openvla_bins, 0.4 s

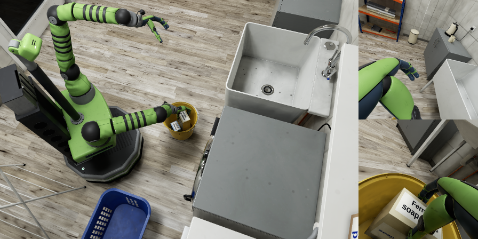R 29 -32 2239, 18 49 85, 89 -45 7, 70, tips 15 -3 148, 23 82 144, 6 82 145. L -87 -476 1514, 72 54 44, -19 76 -62, 118, tips 15 27 141, 23 -110 144, 6 -110 144. Camera 2249, -5 -43 -90

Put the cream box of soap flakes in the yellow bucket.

130 146 166 128 128 128 119 128 128 128 128 128 128 128 128 128 128 128 128 128 128 128 255 128 128 128 128 128 128 128 128 128
